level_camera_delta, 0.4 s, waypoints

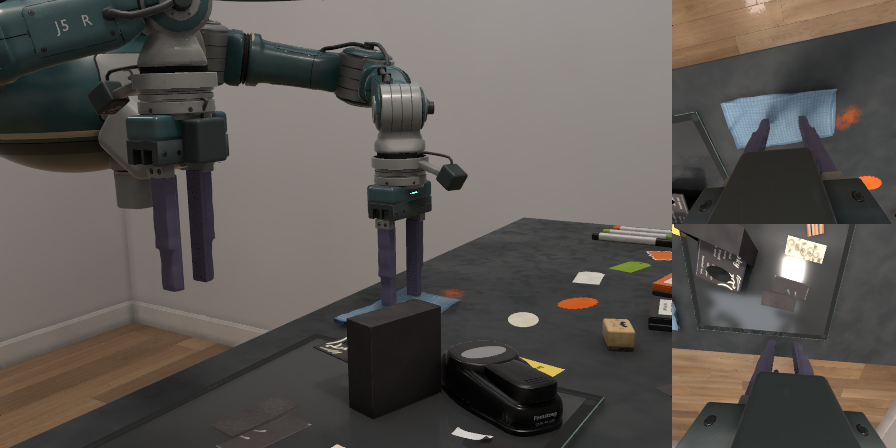R -136 166 634, -1 100 0, -58 0 -81, 24. L 74 272 910, 0 100 0, 66 0 75, 42. Camera 300, -1 20 98, 100 3 0

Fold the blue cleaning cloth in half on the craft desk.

R500500500 L500515500500500500500
